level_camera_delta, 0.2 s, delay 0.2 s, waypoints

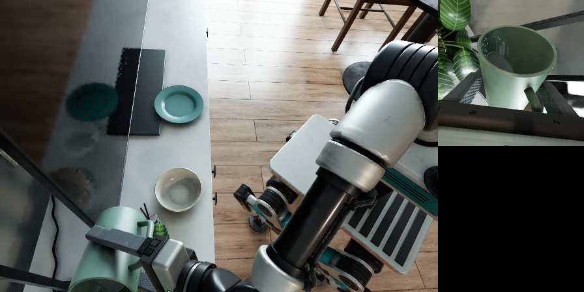R -142 529 90, -85 44 30, -28 -85 44, 97. Camera 851, 9 85 52, 99 -10 0

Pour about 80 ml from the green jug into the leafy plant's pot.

R500500499501500501490
